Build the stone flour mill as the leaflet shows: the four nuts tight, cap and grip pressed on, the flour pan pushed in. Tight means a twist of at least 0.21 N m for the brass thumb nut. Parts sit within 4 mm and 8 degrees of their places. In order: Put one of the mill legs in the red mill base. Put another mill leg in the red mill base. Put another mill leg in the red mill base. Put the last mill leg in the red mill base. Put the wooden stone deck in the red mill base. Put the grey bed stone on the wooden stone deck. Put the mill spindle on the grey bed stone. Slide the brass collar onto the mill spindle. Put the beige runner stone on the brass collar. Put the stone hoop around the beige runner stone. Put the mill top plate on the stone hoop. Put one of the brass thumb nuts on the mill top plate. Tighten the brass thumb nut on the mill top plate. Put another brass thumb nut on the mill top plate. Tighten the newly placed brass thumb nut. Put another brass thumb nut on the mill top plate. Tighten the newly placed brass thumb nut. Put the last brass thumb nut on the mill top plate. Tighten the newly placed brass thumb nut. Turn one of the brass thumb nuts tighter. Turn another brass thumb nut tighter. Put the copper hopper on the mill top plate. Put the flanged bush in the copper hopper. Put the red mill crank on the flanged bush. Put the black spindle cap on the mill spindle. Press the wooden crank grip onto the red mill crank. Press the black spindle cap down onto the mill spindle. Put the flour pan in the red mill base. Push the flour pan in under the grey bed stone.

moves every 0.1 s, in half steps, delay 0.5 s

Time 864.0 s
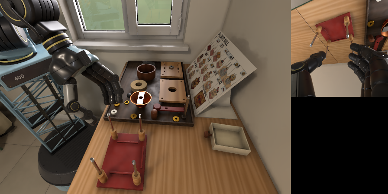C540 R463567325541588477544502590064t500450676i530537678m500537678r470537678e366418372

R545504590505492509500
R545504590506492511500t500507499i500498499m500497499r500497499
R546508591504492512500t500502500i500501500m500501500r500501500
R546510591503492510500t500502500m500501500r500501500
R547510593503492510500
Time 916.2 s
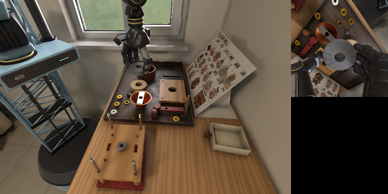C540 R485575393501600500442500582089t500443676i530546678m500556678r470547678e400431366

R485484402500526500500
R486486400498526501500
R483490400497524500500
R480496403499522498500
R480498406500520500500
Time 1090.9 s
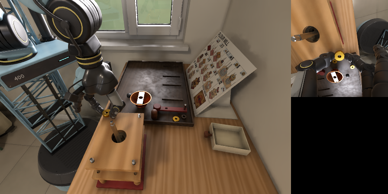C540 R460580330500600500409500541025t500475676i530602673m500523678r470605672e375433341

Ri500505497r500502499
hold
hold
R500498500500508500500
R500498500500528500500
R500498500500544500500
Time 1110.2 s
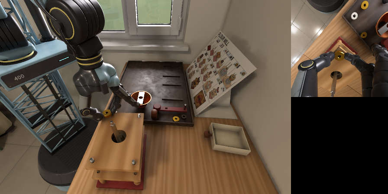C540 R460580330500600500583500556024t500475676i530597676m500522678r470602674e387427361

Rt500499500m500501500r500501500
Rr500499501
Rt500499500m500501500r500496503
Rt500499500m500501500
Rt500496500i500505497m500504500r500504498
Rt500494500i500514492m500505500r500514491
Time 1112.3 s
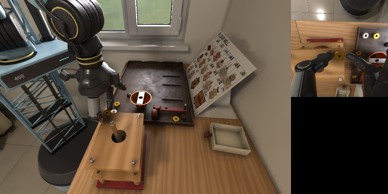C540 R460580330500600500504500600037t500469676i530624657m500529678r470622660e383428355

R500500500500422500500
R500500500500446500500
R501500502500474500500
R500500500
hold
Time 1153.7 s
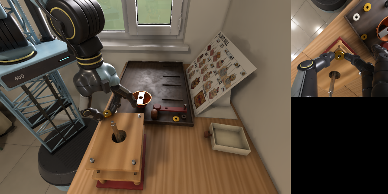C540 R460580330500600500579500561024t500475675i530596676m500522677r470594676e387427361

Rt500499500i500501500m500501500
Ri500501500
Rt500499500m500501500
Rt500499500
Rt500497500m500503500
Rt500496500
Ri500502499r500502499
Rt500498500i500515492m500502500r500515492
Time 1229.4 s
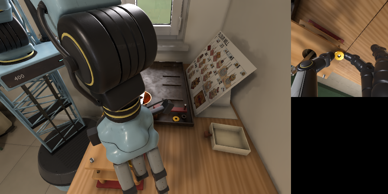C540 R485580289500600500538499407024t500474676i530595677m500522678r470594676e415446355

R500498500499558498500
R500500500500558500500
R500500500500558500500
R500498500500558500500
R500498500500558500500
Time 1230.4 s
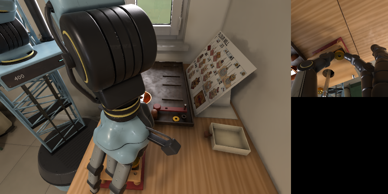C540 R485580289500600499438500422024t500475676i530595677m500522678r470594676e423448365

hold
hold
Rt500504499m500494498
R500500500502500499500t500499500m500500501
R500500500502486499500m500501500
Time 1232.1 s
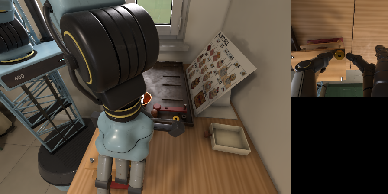C540 R485580289499600500489500401037t500469676i530608670m500529678r470606670e419447359

R498500501500398500500
R500500503500400500500
R500500500501400502500r500505496
R500500500501398502500
R502500499502398499500r500503497
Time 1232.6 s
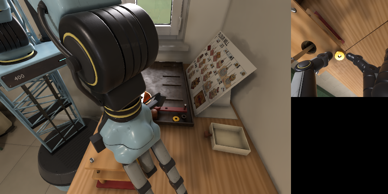C540 R485580289500600500572500431038t500468676i530623658m500529678r470621660e412446351

R500500500502398499500
R499500498500400500500
R500500500500400500500
R500500500500402500500
R500500500500412500500
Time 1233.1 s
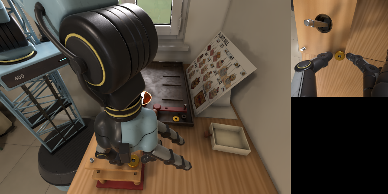C540 R485580289499600499599501515038t500468676i530625657m500529678r470624657e405446342

R500500500500428500500
R500500500500452500500
R500498500500478500500
hold
hold
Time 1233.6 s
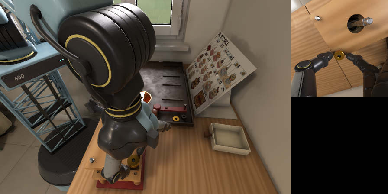C540 R485580289500600499549501587038t500469676i530625657m500529678r470625656e399448334

hold
R500500500t500503500m500497500
Rt500505500m500495500
hold
Rt500505500m500495500
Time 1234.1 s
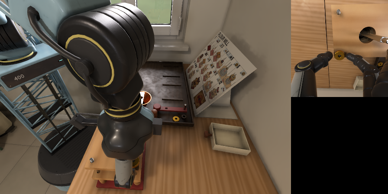C540 R485580289500600499513501599038t500469676i530625657m500529678r470625656e396449330

Rt500505500m500496500
Rt500499500m500495500
Rt500502499i500499501m500497499r500499501
Rt500505498i500495504m500493497r500494505
Rt500509497i500493506m500489496r500493506
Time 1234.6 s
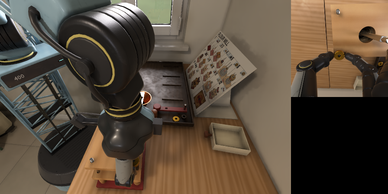C540 R485580289500600499514501599029t500472676i530625657m500525678r470625656e396449330

Ri500492506r500493506
Ri500492506r500492506
Ri500492506r500492506
Ri500492505r500492506
Ri500492505r500492505
Ri500492505r500492505
R500500500500510500500i500492505r500492505
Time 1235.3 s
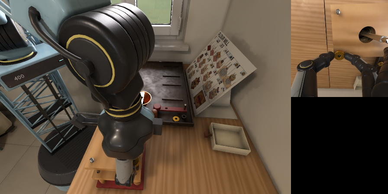C540 R485580289500600499514501599025t500474675i530619662m500523678r470619662e396449330

R500500500500528500500i500492504r500492505
R500500500500544500500i500491504r500493504
R500500500500554500500i500493504r500496502
R500500500500558500500
R500500500500558500500r500498500
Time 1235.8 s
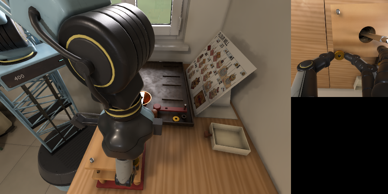C540 R485580289500600499514501599025t500474675i530607670m500523678r470607670e396449330

R500500500500558500500
R500500500500558500500i500499500r500497501
R498500501500558500500
R498500501499558498500
R500500500499558498500
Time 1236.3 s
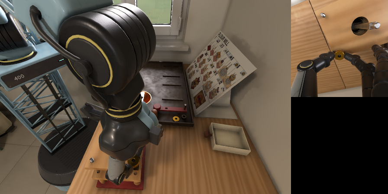C540 R485580289500600500550500587025t500474675i530596676m500523678r470599675e399448334

R500500500500558500500
R500500500500558500500
R500500500500558500500
R500500500500558500500
R500500500500558500500
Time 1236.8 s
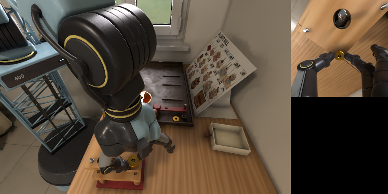C540 R485580289500600499587500550025t500475675i530594676m500523678r470596676e402447339

R500500500500558500500
R498500501500558500500
R500500500500558500500
R500500500500558500500
R500500500500558500500
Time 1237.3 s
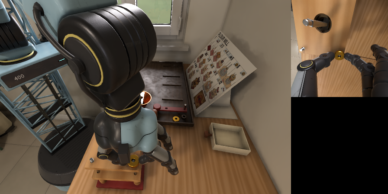C540 R485580289500600499600500500025t500475675i530594676m500523678r470595676e406446344

R498500501500558500500
R498500501499558498500
R500500500498558501500
R500500500500558500500
R500500500500558500500
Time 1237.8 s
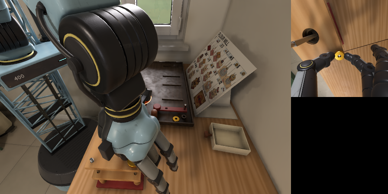C540 R485580289500600500586500449025t500475675i530594676m500523678r470595676e410446349

R498498501499558498500
R500500500500558500500
R500500500500556500500
R500500500500556500500m500488496r500499500
R498500501498558501500
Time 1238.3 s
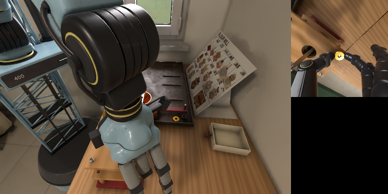C540 R486580289499600499549500413024t500475675i530594676m500523678r470595676e414446354

R498500501500558500500
R500500500500558500500
R500500500500558500500
R500500500498558501500
R498500501500558500500
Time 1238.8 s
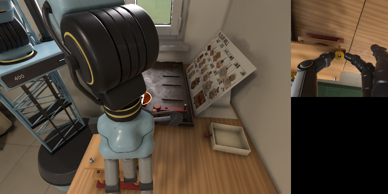C540 R486580289500600500499500400024t500475675i530594676m500523678r470595676e418446358

R498500501499558498500
R500500500500556500500
R500500500500552500500
R500500500500542500500
hold
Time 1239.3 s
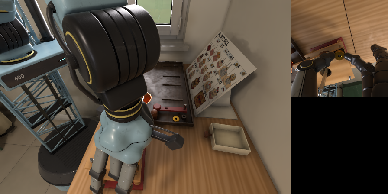C540 R486580289499600500449499414024t500475675i530594676m500523678r470594676e423448363

R500500500498506501500
hold
R498500501500500500500
R500500500t500504499m500493498
R500500500502500499500t500501500m500499500
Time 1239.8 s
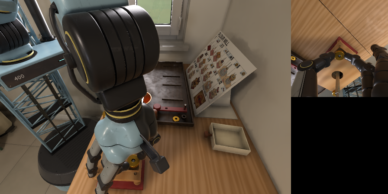C540 R485580289500600500415500447024t500475675i530594676m500523678r470594676e426449367

R500500500502492499500t500499500m500501500
R498500501502470499500
R498502501500446500500t500499500m500500499
R500502500500424500500t500499500m500501500
R502500499500408500500t500496500i500502499m500503500r500502499
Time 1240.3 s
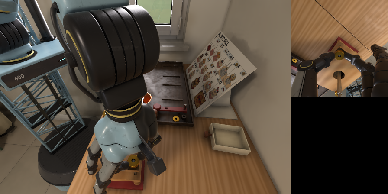C540 R485580289499600500414499449024t500475675i530594676m500523678r470594676e427450368

R502498499500402500500m500504500
R500498500500402500500t500496500m500503500
R500498500500402500500t500498500i500512494r500512494
R500498500502400499500i500520489r500519489
R500500500502398499500i500520488
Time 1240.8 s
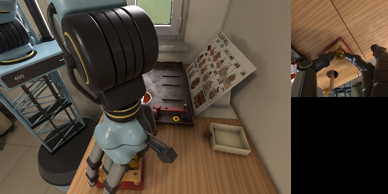C540 R486580289500600500436500423028t500474675i530594676m500525678r470594676e424448364

R498500501500398500500i500516489r500514491
R498500501500400500500i500510492r500510493
R498498501500402500500i500507494r500508494
R499498498500402500500r500506495
R499500498500400500500i500504496
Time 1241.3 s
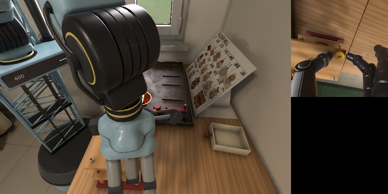C540 R486580289500600500520500402036t500469676i530606671m500529678r470605671e417446356

R500500500501400502500r500503498
R500500500501400502500
R500500500500402500500i500505496
R499502498502402499500i500503497
R499500498502404499500i500503497
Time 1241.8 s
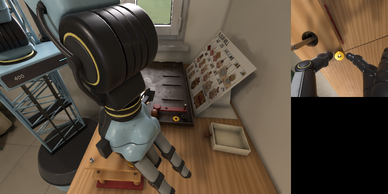C540 R485580289500600499589500455036t500469676i530621660m500529678r470622659e410445348

R499500498500404500500i500501499
R500500500500402500500
R498500501500404500500
R499500498500418500500
R500500500500436500500
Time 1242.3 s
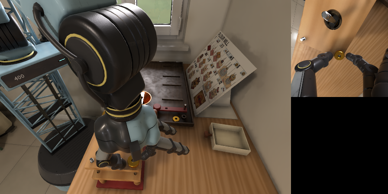C540 R485580289500600500591500542036t500469676i530624658m500529678r470625657e403447340

R503498500500464500500
R502500499500486500500
hold
hold
Rt500501500m500499500
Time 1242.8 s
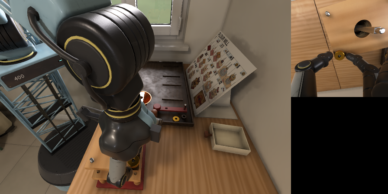C540 R485580289500600500530500595036t500469676i530625657m500529678r470625657e397449332

Rt500504500m500496500
hold
Rt500504500m500496500
Rt500504500m500496500
Rt500504500m500496500
Rt500499500m500499500
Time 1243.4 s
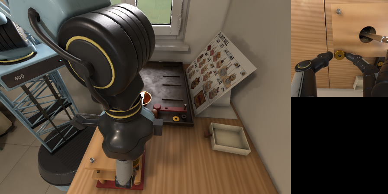C540 R485580289500600500513500599036t500469676i530625657m500529678r470625657e396450330

Rt500502499i500498502m500496498
Rt500505498i500494505m500491497r500496503
Rt500507498i500493506m500489496r500492507
Ri500493506
Rt500507498i500492506m500489497r500492506
Ri500492506r500492506
Ri500492506r500492506
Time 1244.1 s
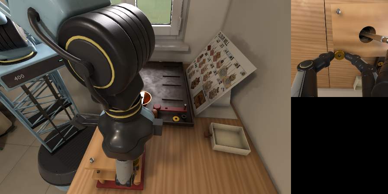C540 R485580289500600500513500599027t500474676i530625657m500524678r470625657e396450330

Ri500492505r500492505
Ri500492505
R500498500500508500500
R500498500500526500500i500495503r500495503
R500500500500542500500i500495502r500494503
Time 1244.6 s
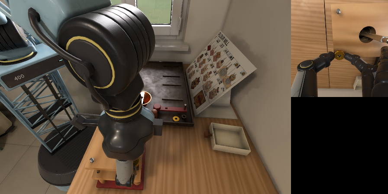C540 R485580289500600500513500599024t500475675i530614666m500523678r470614666e396450330

R500500500500552500500
R500498500500556500500i500497501
R500498500500558500500i500495502r500496502
R498500501500558500500
R498500501500558500500
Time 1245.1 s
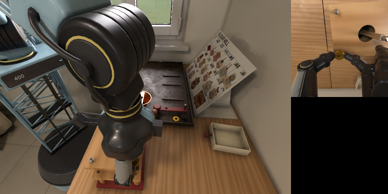C540 R485580289500600500521500598024t500475675i530604672m500523678r470605672e397449331

R500500500500558500500
R500498500500558500500
R500498500500558500500
R498500501498558501500
R500500500498558501500
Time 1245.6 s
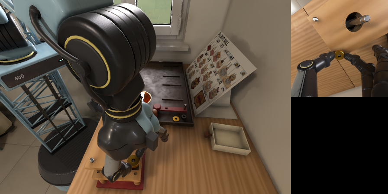C540 R485580289500600500565500576024t500475675i530597675m500522678r470598675e400448335

R500500500500558500500
R500500500499558498500
R498500501499558498500
R498498501500558500500
R500500500500558500500
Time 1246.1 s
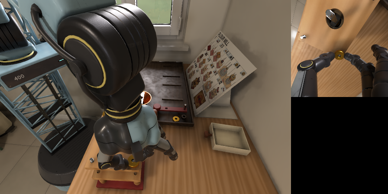C540 R485580289500600500594500533024t500475675i530596676m500522678r470597676e404447341

R500500500500558500500
R498498501500558500500
R500500500500558500500
R500500500500558500500
R500500500500558500500
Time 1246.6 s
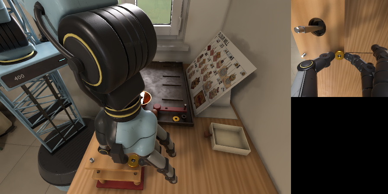C540 R485580289500600499598500481024t500475675i530595676m500523678r470597676e408446346

R501500502500558500500
R500498500500560500500
R500500500498560501500
R500500500498558501500
R500500500500558500500
